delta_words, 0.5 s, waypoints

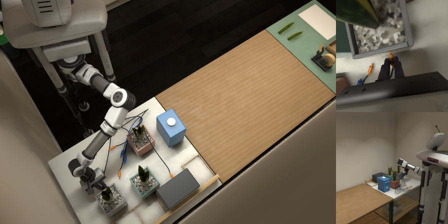R -274 1414 231, 37 90 -23, -79 18 -59, 12. Base. Camera 1465, 3 91 42, 100 -4 0

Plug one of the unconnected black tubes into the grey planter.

R right 20 near 24 cw 1 close 12
